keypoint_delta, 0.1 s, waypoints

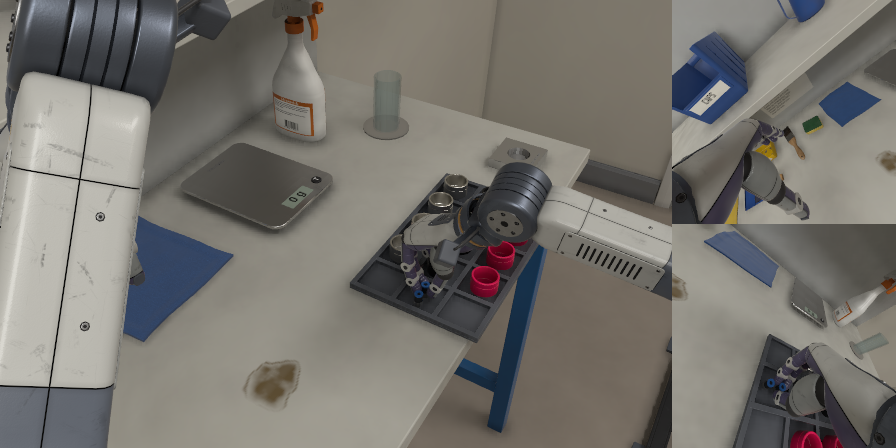R 112 685 689, 0 100 0, -71 0 70, 6, tips 15 35 125, 24 55 126, 7 56 126, -10 42 60, -22 40 54. L -205 340 394, 0 100 0, 84 0 -54, 96, tips 15 12 123, 21 -106 124, 4 -106 125, -13 -107 122, -28 -104 102. Camera 709, -1 64 77, 100 2 0

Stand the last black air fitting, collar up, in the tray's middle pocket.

R500501500507500493493500507t500496500i500506500m500505500r500500500l501500500 L500500500
